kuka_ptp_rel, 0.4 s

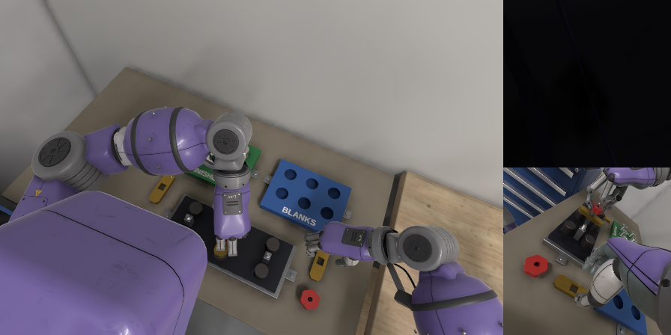R joints 133 63 -96 99 126 -72 -59, 481 -210 61, 0 0 -100, 0 100 0, 45, tips 15 17 124, 24 76 126, 6 77 125, -10 40 66. L joints 123 22 -75 89 127 -98 -76, 423 2 102, 0 -1 -100, 87 50 0, 32, tips 15 -23 124, 24 -69 125, 5 -71 126, -10 -43 56. Torso joints 330. Camera 262 -85 709, 46 15 -87, 42 -91 7

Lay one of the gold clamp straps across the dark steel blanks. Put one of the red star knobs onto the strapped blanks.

R: PTP_REL {A1 0.13, A2 -0.02, A3 0.04, A4 0.05, A5 0.00, A6 -0.06, A7 0.13}
R: GRIP(45.0)
L: PTP_REL {A1 12.03, A2 -11.85, A3 -16.93, A4 -8.93, A5 5.17, A6 -14.16, A7 -43.29}
L: GRIP(17.2)
L: SET_thumb({thumb_x -0.7, thumb_y 13.0, thumb_z 4.9})
L: SET_index({index_x 0.7, index_y -7.0, index_z 2.1})
L: SET_middle({middle_x 0.3, middle_y -4.6, middle_z 2.3})
SET_torso({t1 -0.8})
